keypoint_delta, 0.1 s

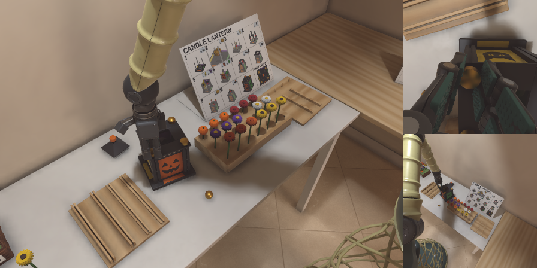R -148 706 601, 0 100 -1, -18 1 98, 21. Base. Camera 878, 0 73 69, 100 0 0

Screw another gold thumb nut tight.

R499499500485501512518500493 B500500500
